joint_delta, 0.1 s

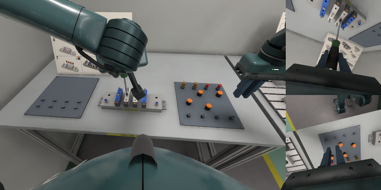R joints 110 72 -96 121 -78 98 -127, 363 -305 152, 0 1 -100, 6 100 0, 15. L joints 127 18 -109 126 -110 88 -58, 438 65 206, 75 17 -64, -24 97 -3, 32. Torso joints 357. Base. Head 0 48. Camera 107 0 427, 67 0 -74, 0 -100 0

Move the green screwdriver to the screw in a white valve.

R500499500499500501500500 L498546492534459447436486 B500500500
